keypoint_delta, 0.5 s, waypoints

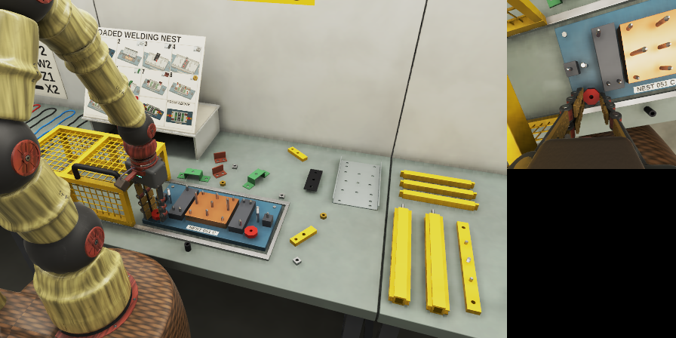R -280 742 808, -2 100 7, 87 5 -48, 32. Camera 1603, -1 60 80, 100 2 0

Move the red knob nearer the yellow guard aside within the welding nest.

R500501500487500505513501491
